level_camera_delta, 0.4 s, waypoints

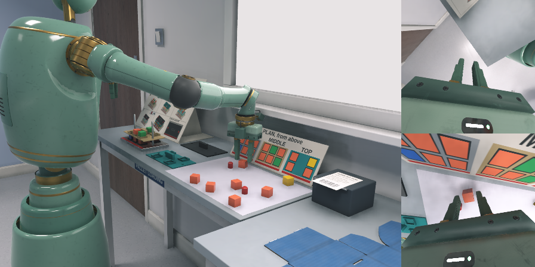R 151 405 1239, -1 100 0, 85 1 -52, 37. L -430 285 1846, 1 100 0, -27 1 -96, 20. Base. Camera 441, 0 25 97, 100 0 0

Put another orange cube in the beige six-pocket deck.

R500514500500500500500 L500500500 B500500500
